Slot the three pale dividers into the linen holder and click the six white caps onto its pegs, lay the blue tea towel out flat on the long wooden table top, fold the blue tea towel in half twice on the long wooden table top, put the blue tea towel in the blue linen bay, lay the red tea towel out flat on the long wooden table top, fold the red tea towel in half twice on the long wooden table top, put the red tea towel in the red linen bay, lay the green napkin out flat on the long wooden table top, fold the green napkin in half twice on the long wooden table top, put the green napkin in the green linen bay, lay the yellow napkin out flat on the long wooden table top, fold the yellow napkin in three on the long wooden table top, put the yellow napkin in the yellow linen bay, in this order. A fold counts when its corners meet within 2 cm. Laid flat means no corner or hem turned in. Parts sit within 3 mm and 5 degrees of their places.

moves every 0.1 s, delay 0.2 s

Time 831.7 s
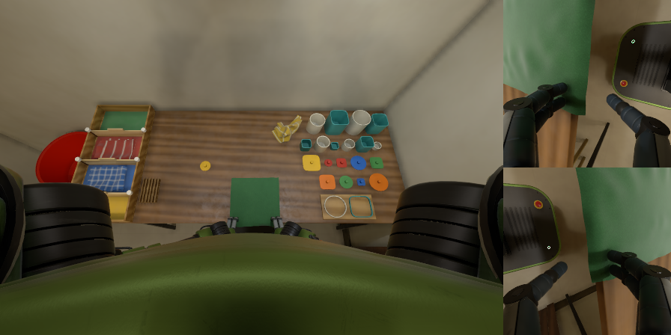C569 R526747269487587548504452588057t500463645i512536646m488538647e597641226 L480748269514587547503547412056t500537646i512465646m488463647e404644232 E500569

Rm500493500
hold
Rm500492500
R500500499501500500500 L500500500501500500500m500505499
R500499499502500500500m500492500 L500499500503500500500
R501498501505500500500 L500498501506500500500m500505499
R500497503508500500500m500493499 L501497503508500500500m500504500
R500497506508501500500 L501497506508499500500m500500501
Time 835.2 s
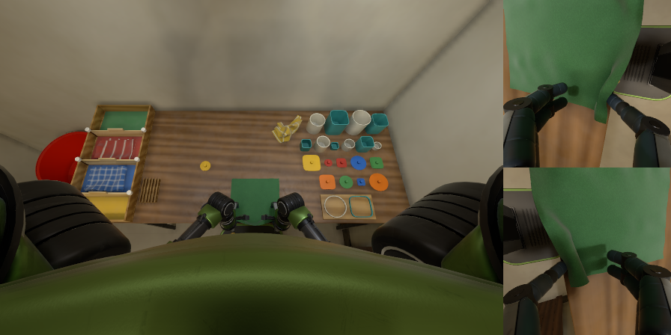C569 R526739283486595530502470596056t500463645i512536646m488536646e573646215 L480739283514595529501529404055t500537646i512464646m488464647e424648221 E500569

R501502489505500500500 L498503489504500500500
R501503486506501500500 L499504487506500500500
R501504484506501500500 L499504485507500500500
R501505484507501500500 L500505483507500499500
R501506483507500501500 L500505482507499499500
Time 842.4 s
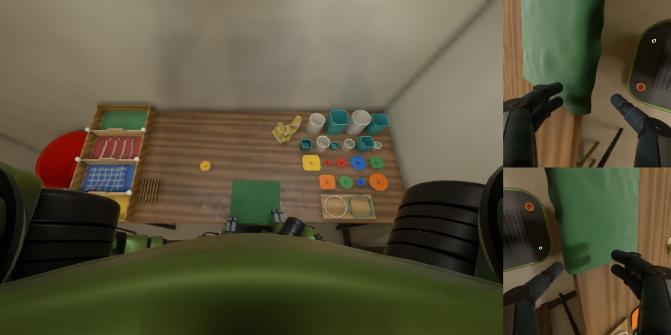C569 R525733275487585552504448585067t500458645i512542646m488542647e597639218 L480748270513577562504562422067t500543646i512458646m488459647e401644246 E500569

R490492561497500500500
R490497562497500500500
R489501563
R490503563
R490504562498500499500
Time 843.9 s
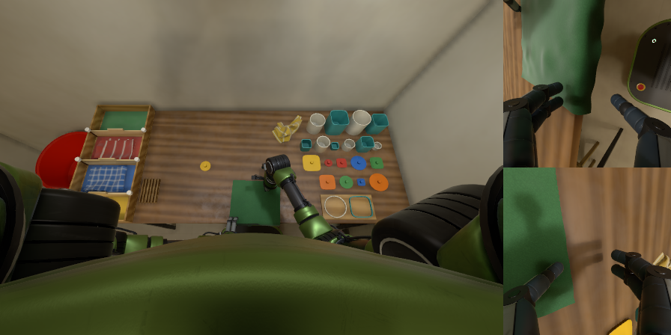C569 R519737329487589545505456589067t500457645i512542646m488542647e557654243 L482748269514577562503562422067t500543646i512458646m488458647e403644247 E500569

R501501504
R501501506
R500500509t500499501
R500500509
R500501509
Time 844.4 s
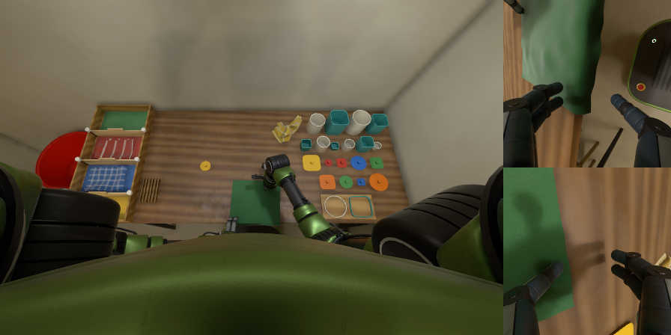C569 R517738331487589544503456590067t500458645i512542646m488542647e555654246 L480748269513577562504562422067t500543646i512458646m488459647e402644246 E500569

Rt500499500
hold
R501501502
hold
Rt500499501
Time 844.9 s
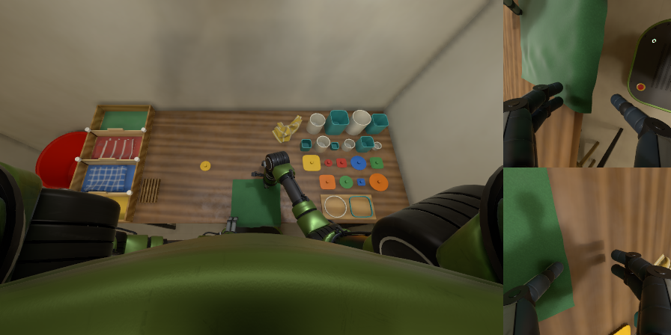C569 R517738333487589544503456590067t500457645i512542646m488542647e555654249 L480748269513577562504562422067t500543646i512458646m488458647e402644246 E500569

hold
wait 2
R502502501t500499500
R503502502
R504501503
R504499502
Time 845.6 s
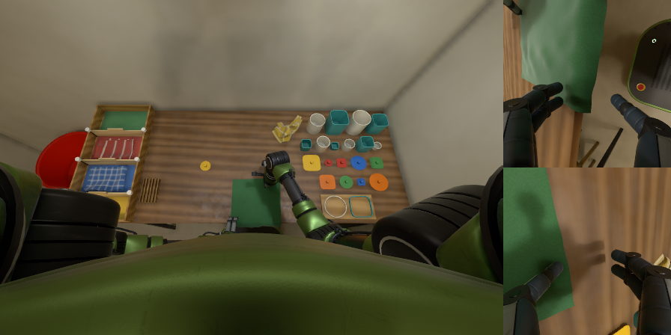C569 R517738334487589544503456590068t500457646i512542646m488542647e554654249 L480748269513577562504562422067t500543646i512458646m488459647e402644246 E500569

R504496500
R503492495
R503488488
R504486474t500501500
R506486460501500500500
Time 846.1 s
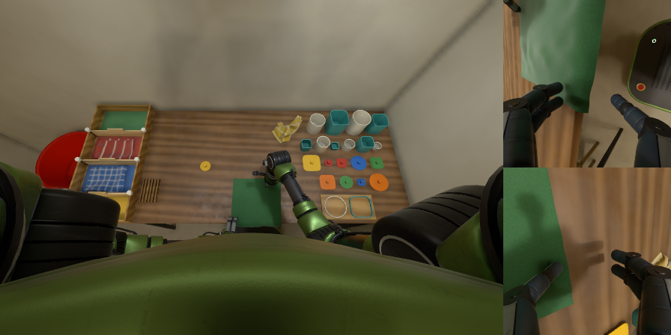C569 R521737333487589545505456590068t500456646i512542646m488542647e556654247 L482748269514577562503562422067t500543646i512458646m488459647e403644247 E500569

R508487450
R508488444502500500500
R508488442
R508488442502500501500
R508491441503501501500
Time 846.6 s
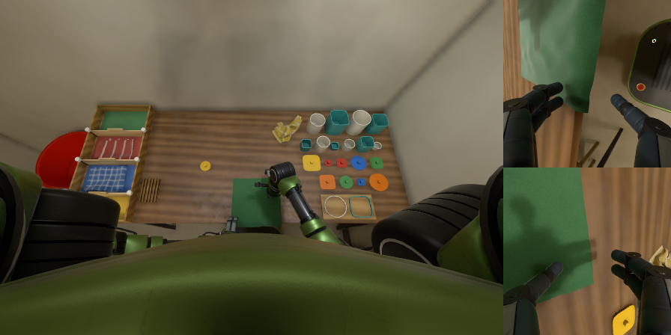C569 R520732318487588546503455589068t500457646i512542646m488542647e561653234 L480748269513577562504562422067t500543646i512458646m488459647e402644245 E500569

R509496441
R509502440503500500500
R509506440504500500500
R509509440504500500500
R508509442504500501500
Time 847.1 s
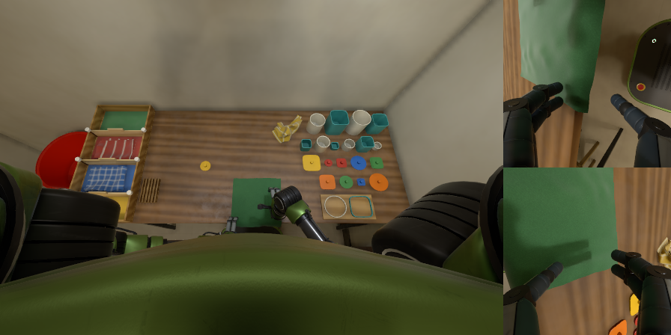C569 R523730295487586549504451587067t500457646i512542646m488542647e574647216 L480748269513577562504562422067t500543646i512458646m488458647e402644246 E500569

R508511447505500501500
R507513453505500501500
R506519463507500500500
R503524472508500501500
R501528482508500501500
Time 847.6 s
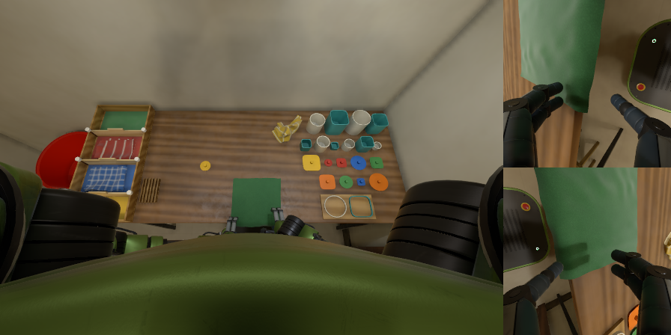C569 R526734275488583555504445584067t500457646i512542646m488542647e598639219 L480748270513577562504562422067t500543646i512458646m488459647e402644246 E500569

R500528490506500501500
R500525496505500501500
R499521498
R500515498502500500500
R500509499
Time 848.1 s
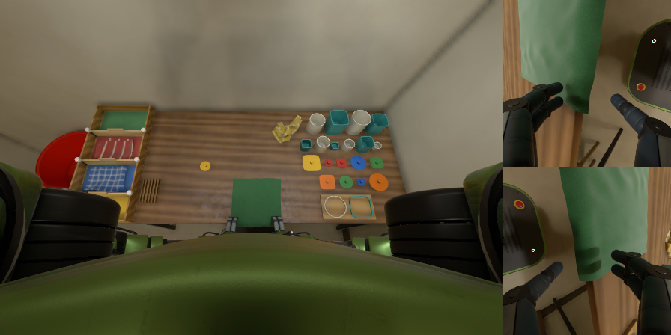C569 R528744268488577562506438578067t500457646i512542646m488542647e606640241 L482748269514577562503562422067t500543646i512458646m488458647e403644247 E500569

hold
hold
hold
R501502498502501498500 L502502498502499502500
R501505497504502496500 L503504497504498503500
R501507496506502495500 L505506496506498505500
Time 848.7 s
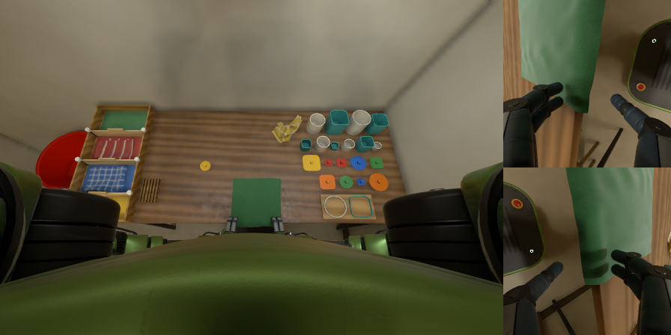C569 R526747269487576563505437577067t500457646i512542646m488542647e603641245 L480748269513577562504562422067t500543646i512458646m488459647e401644246 E500569

R502508496507502495500 L505506497507498505500
R501507497506502496500 L504506497506498504500
R501507498505501498500 L502506498505499502500
R500505498 L501505498504499501500
R500505498502500500500 L500504498
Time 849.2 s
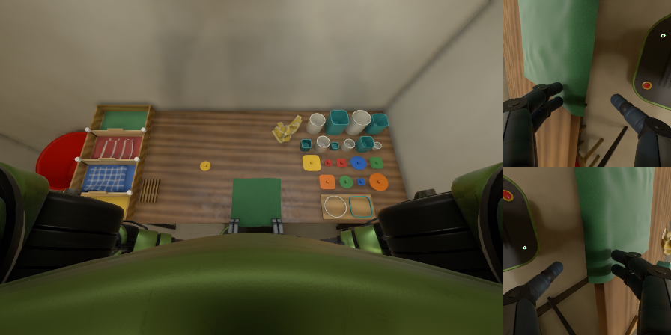C569 R527749268493572569503432573067t500457646i512542646m488542647e598643255 L481749268508573568502568426067t500543646i512458646m488458647e407646252 E500569

L500503498
R500502499501500500500
hold
hold
Rm500499500
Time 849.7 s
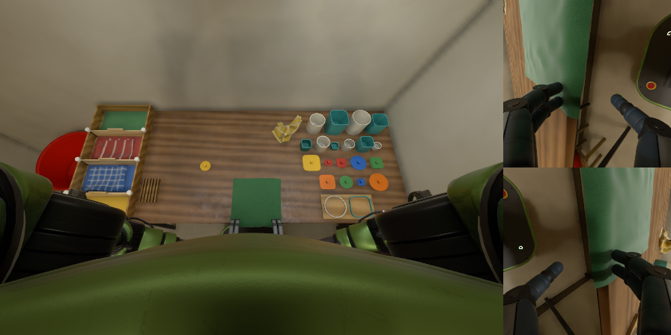C569 R527751268493570571503429571068t500457646i512542646m488542647e595644258 L482751268507571570502570429068t500543646i512458646m488458647e410647254 E500569

hold
Rt500504500i500496500m500496500 Lt500496499i500504500m500504499
R500498500t500512500i500488500m500488500 L500498500t500489499i500512500m500512499
R500496500i500488500 L500496500t500488500i500512500m500512500
R500494501t500511500i500488500m500488500 L499494501t500489500i500512500m500512500
R501494503i500495500m500488500 L499495502t500495500i500505500m500511500
R501495505i500494500m500494500 L498495504t500497500i500505500m500505500
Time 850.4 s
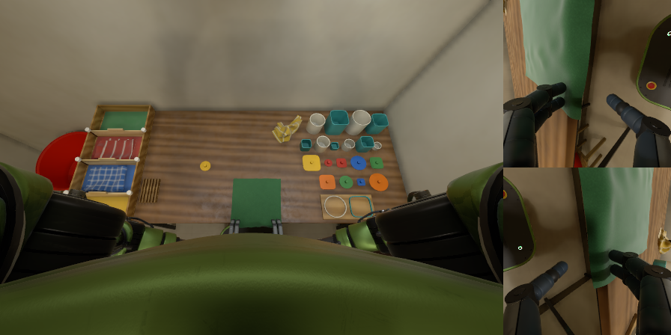C569 R527750268493570571503429570055t500466646i512537647m488539647e595644258 L482750268507571570502570429054t500534645i512464647m488462646e409647254 E500569

R501496507i500495500m500494500 L498496506i500504500m500505500
R501497508t500503499i500498499m500498499 L498497508t500498500i500502500m500502500
R501497508t500507498i500496499m500495499 L499497508t500494499i500504499m500504499
R501497508t500500499i500498500 L499497508t500499500i500501500m500502500
R501497508t500498500m500498500 L499497508t500501500m500502500
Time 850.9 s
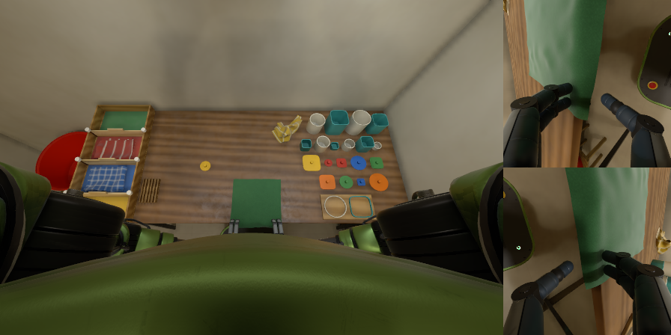C569 R527748270494570571503429570040t500472646i512529647m488530647e598643255 L481749270507571570502570429040t500528645i512472647m488471647e408647252 E500569

R501497507t500496501 L499497507
R501497506 L500497506
R500497506 L501497505
R499497506 L501498505
R499498505 L500498505
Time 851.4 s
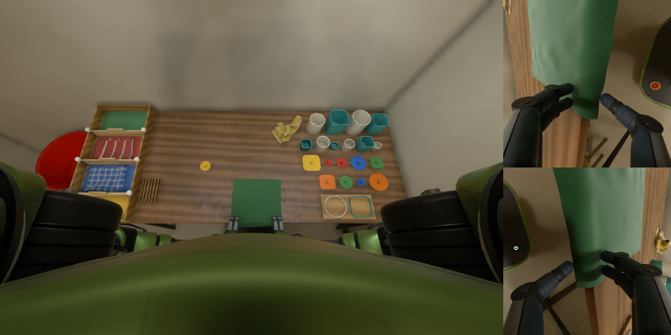C569 R528747273493570571503429571037t500472645i512527647m488527646e600643249 L481748273507571570502570429038t500528645i512473647m488473647e406646248 E500569

R500498503 L500499504
hold
R500499501 L500499501
hold
hold
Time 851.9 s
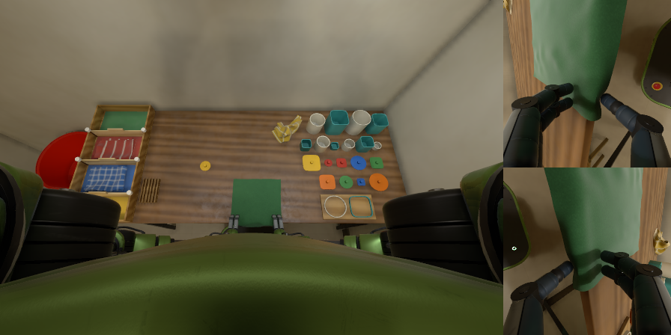C569 R527747275493570571503429570038t500472645i512527647m488527646e600643246 L481747275507571570502570429038t500528645i512473647m488473647e406646246 E500569

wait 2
R500500499 L500501500
R500501499
R499503499 L501503499
R499504499 L501503499
R499504499 L502503498
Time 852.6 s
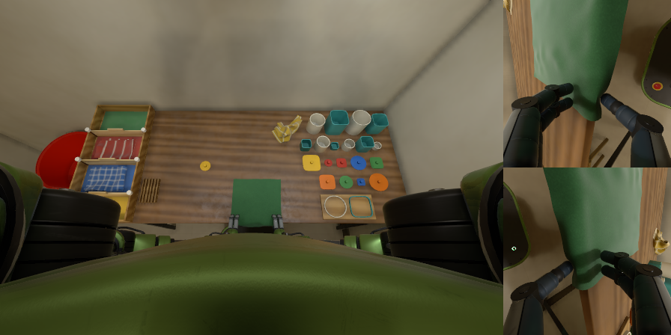C569 R527747275493570571503429570038t500472645i512527647m488527646e600643246 L481747275507571570502570429038t500528645i512473647m488473647e406646246 E500569

R499504499 L501503499
L501502499
hold
hold
hold
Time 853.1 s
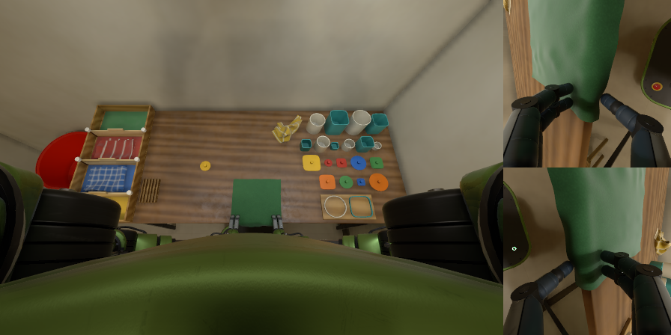C569 R527748274493570571503429570038t500472645i512527647m488527647e599643246 L482748275506571570502570429038t500528645i512473647m488473647e407646247 E500569

R500500501t500492500i500509500m500509500 L500500501t500509500i500492500m500492500
Rt500491500m500511500 L499500502i500491500m500491500
R501500503m500509500 L498501503t500508500
R501500504m500503500 L498501504
R501500504 L498502504
R501500504i500501500m500499500 L499501504
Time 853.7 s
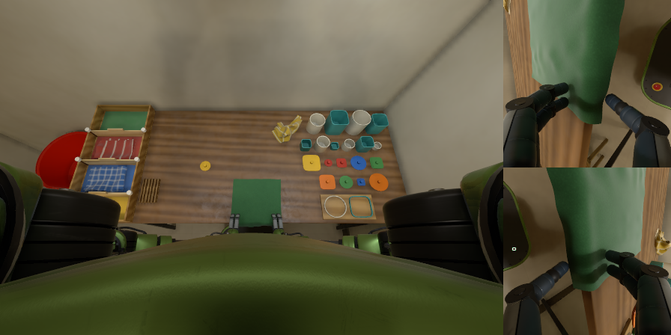C569 R527748275493570571503429570054t500464645i512534647m488536647e599643246 L481748275507571570502570429053t500536645i512465647m488466647e407647246 E500569

L499501503
hold
hold
hold
R500500501 L500499501
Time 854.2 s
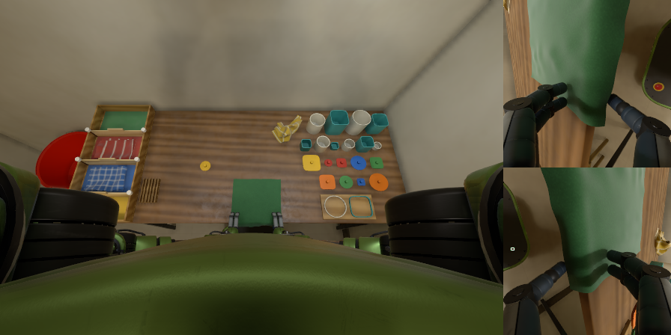C569 R528748276493570571503429570055t500463645i512536647m488536647e599643243 L481749277507571570502570429056t500537645i512464647m488464647e407647244 E500569

R499499502 L500499502
R499499503 L500499503
R499499503 L500499503
R500499503 L500498503
R500498502
R500497501 L500497501
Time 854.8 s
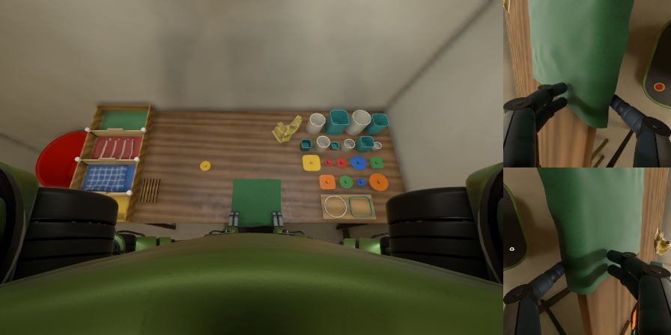C569 R527748277493570571503429570055t500463645i512536647m488536647e598643241 L481749277506571570502570429056t500537645i512464647m488464647e407646243 E500569

R500496499 L500497500
R500496499 L500496499
R500496498 L500496499
R500496498 L501495498
R500496498 L501495498
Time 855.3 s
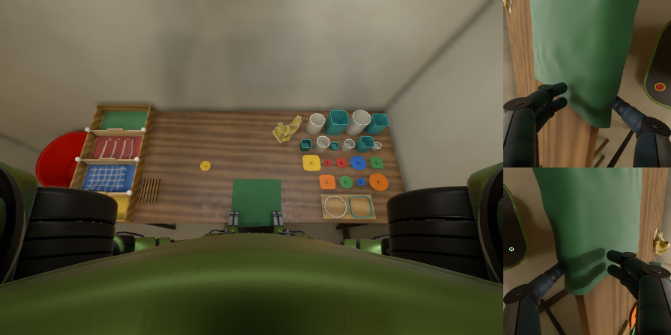C569 R527747277493570571503429570056t500463645i512536647m488536647e599643240 L481748278506571570502570429056t500537645i512464647m488464647e407646243 E500569

R500496498 L501496498
R500496498 L500496498
R500495498 L500496498
R500495498 L499495497
R500495497 L499495497
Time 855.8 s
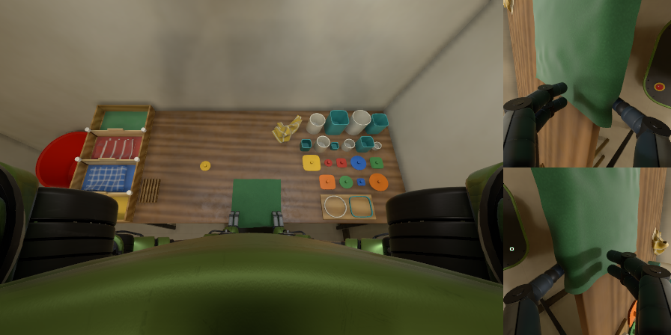C569 R527746277493570571503429570056t500463645i512536647m488536647e600643242 L481746277506571570502570429056t500537645i512464647m488464647e406646243 E500569

R500495497 L499495497
R500494497 L500494497
R500494498 L500494497
R500494498 L500493497
R500493498 L500493497
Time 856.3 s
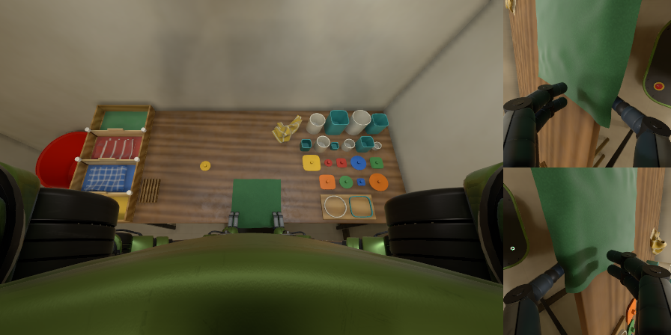C569 R528744276493570571503429570056t500463645i512536647m488536647e601642243 L481744276506571570502570429056t500537645i512464647m488464647e405645245 E500569

R500493497 L500493497
R500492498 L500493498
R500492498 L501492498
R500492499 L500492499
R500493499 L500492499
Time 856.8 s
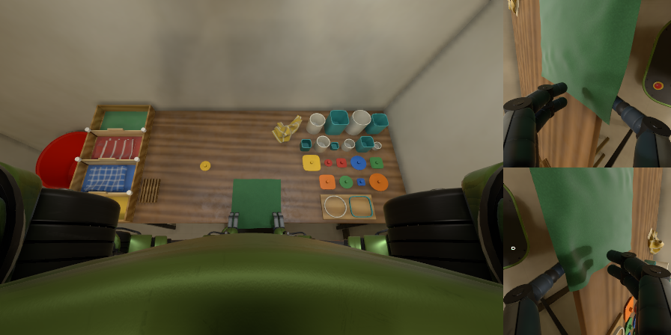C569 R527741275493570571503429570056t500463645i512536647m488536647e603641245 L481742275506571570502570429056t500537645i512464647m488464647e404645246 E500569

R499493500 L500493500
hold
R500497500
hold
hold
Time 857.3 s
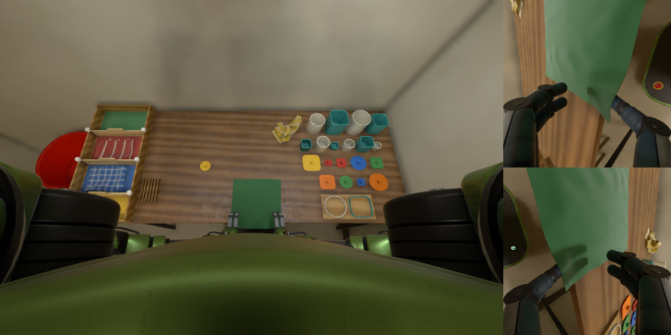C569 R527739275493570571503429570056t500463645i512536647m488536647e604640245 L481739275507571570502570429056t500537645i512464647m488464647e402644246 E500569

hold
R500501499t500505500i500495500m500495500 L500501498t500495500i500505500m500505500
R499501498
R499502497t500505500i500495500m500495500 L499502497t500495500i500505500m500505500
R499502496t500505500i500495500m500495500 L499502497t500495500i500505500m500505500
R500502496t500505500i500495500m500495500 L499503497t500495500i500505500m500505500
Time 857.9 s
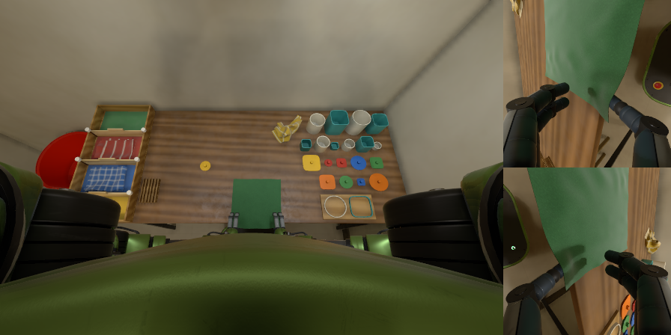C569 R527738275493570571503429570048t500467646i512532647m488533647e604640245 L481739275507571570502570429048t500533645i512468647m488468647e402644246 E500569

R500503496t500505500i500495500m500495500 L499503497t500495500i500505500m500505500
R500503497t500505500i500495500m500495500 L500502497t500495500i500505500m500505500
R500503497t500505500i500495500m500495500 L500502497t500495500i500505500m500505500
R500502497t500505500i500495500m500495500 L500502497t500495500i500505500m500505500
R500502497t500505500i500495500m500495500 L500502496t500495500i500505500m500505500
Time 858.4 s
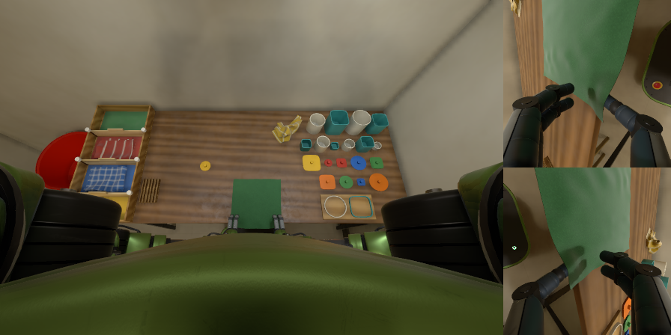C569 R527740273493570571503429570034t500474646i512525647m488526647e604641248 L481740274507571570502570429034t500526645i512474647m488475647e403644247 E500569

R500502497t500505500i500495500m500495500 L500502496t500495500i500505500m500505500
R500502497t500505500i500495500m500495500 L500503497t500495500i500505500m500505500
R500502497t500505500i500495500m500495500 L500503497t500495500i500505500m500505500
R500502497t500505500i500495500m500495500 L500503497t500495500i500505500m500505500
R500502497t500505500i500495500m500495500 L500502497t500495500i500506500m500505500
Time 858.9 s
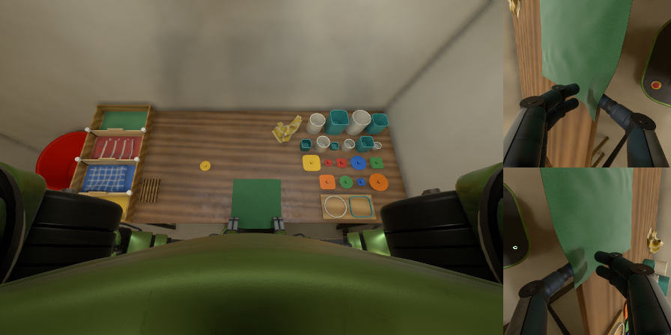C569 R527740272493570571503429570020t500481646i512518647m488519647e603641250 L481741273507571570502570429020t500519645i512482647m488482647e403645249 E500569

R500503497t500505500i500495500m500495500 L500502497t500495500i500506500m500505500
R500503497t500505500i500495500m500495500 L500502497t500495500i500506500m500505500
R500503497t500505500i500495500m500495500 L501502497t500495500i500506500m500505500
R500502496t500505500i500494500m500495500 L501502497t500495500i500506500m500505500
R500502496t500505500i500494500m500495500 L501502497t500495500i500506500m500505500
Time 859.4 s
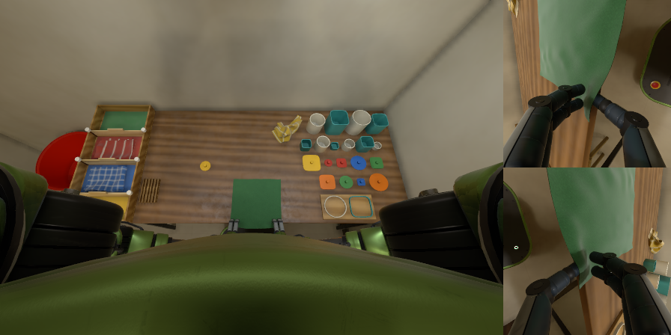C569 R527742271493570571503429570005t500489646i512511647m488512647e602641252 L481742272507571570502570429005t500511645i512490647m488489647e404645250 E500569

R500502496t500505500i500494500m500494500 L500502497t500495500i500506500m500505500
R500502497t500505500i500494500m500494500 L500502497t500495500i500506500m500506500
R500502497t500506499i500494499m500494499 L500502497t500494499i500506499m500506499
R499502498t500504498i500496498m500496498 Lt500496498i500505498m500503498
Rt500508496i500493497m500493497 L500501498t500492496i500508496m500506497
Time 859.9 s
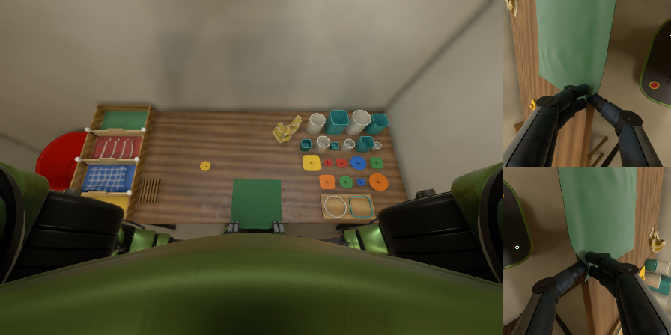C569 R527742270493570571503429570000t500493647i512505648m488506648e601642255 L481743271507571570502570429000t500507647i512495648m488494648e404645251 E500569

Rt500509496i500492496 Lt500490496i500509496m500507497
R500500499
Lt500491496
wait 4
R500498501497500499500 L499498501498500500500
R500495502494500499500 L499496503495500500500
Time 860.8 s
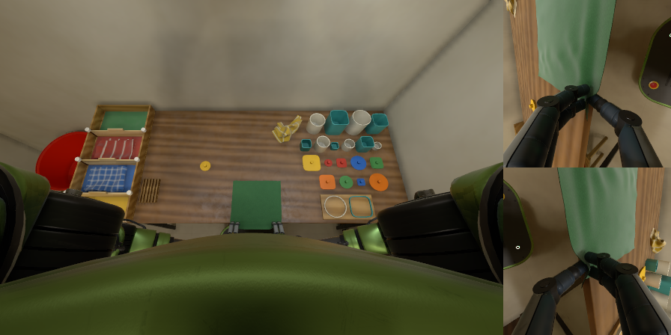C569 R527743270493570571503429570000t500494646i512505648m488506648e601642255 L481743270507571570502570429000t500507647i512496648m488495647e405645252 E500569

R500491505490500499500 L499492505490500501500
R501488507486500500500 L500489507486501501500
R501486509483500500500 L500486509483501500500
R500485510481500500500 L501484510480501500500
R499483511481499501500 L501483512480501499500
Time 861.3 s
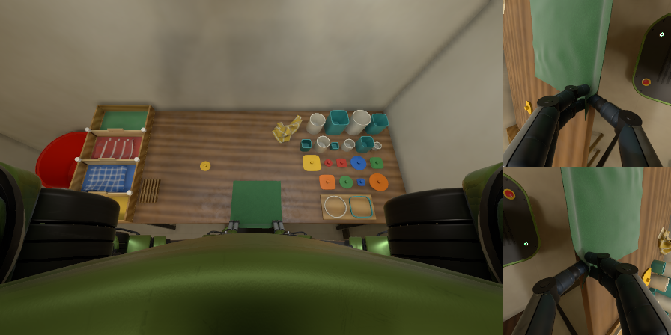C569 R529741271495578563504437578000t500494646i512505648m488506647e605641242 L483741272507578562500562422000t500507647i512496648m488495647e404645246 E500569

R499481515483499501500 L501482515482501499500
R499479520487499501500 L500480519487500499500
R499478526494500501500 L500478524494500500500
R500478530500500500500 L501477529501500500500
R501480534504500500500 L502479533504500500500
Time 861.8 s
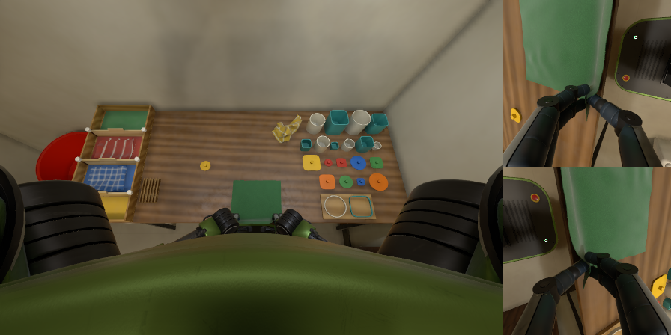C569 R527734277493590544502456590000t500494646i512505648m488506648e592641217 L481735277507590542501542409000t500507646i512496648m488495647e409645226 E500569

R501483537505500500500 L502483535505500501500
R501487538 L502487538
R501492539 L501492539
R501497540499500499500 L502497541500500500500
R502503540497500499500 L501503541497500500500
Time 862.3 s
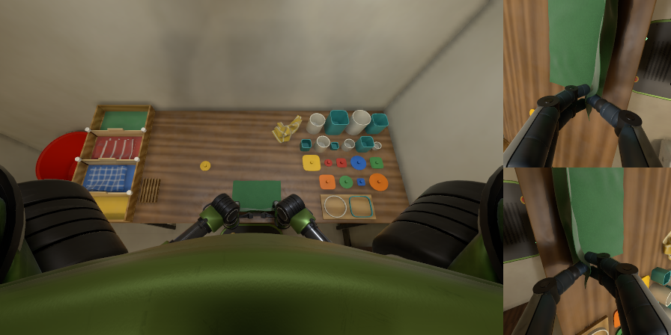C569 R528727290493588546502454589000t500494646i512505648m488506648e580644212 L482728290507589545501545411000t500507646i512496648m488495647e417647222 E500569

R503507540494500499500 L501508541494500500500
R503511540491500500500 L500512540491500500500
R502516538489500500500 L501516538489500501500
R501520536487500500500 L501520535487500501500
R501523532486500500500 L501523531486500501500
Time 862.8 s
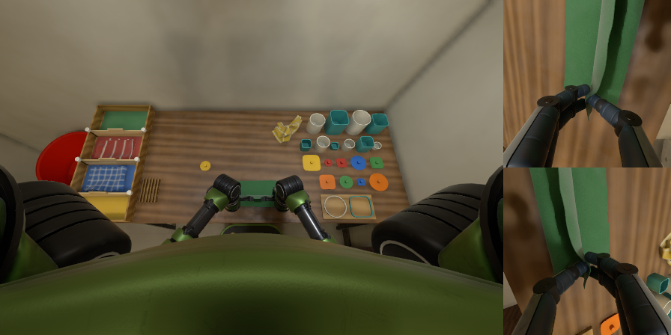C569 R528729305493591541502459591000t500494646i512505648m488506648e567649220 L483730305508592540501540408000t500507646i512496648m488495647e431651228 E500569

R501522528486500500500 L500523526486500500500
R501520522487499500500 L500521520487500500500
R501515516489499500500i500492497 L500517515490500500500
R500511510492500499500 L500512509493500500500
R500507505495500499500 L500507505495500500500
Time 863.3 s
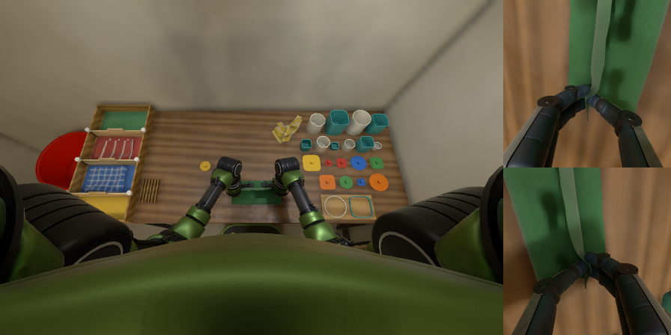C569 R531738315493597524503476597000t500494646i512505648m488506648e558654238 L485739315507597522499523403000t500507646i512496648m488495648e444654244 E500569

L500503502
R500501500499500500500
hold
hold
hold
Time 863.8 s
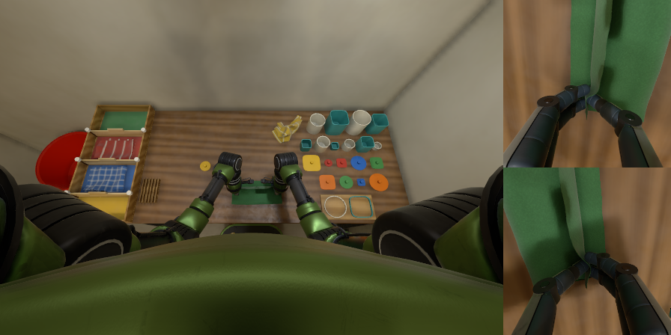C569 R531740317493598518503482598000t500494646i512505648m488506648e556654245 L485741317507598517499517401000t500507646i512496648m488494648e447654251 E500569

hold
hold
hold
L500499498
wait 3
R500499501 L500500501
R500499502t500503498i500497498m500498498 L500499503t500496498i500503498m500502498
R500499505t500492499i500509499m500509499 L500498506t500508499i500491499m500491499
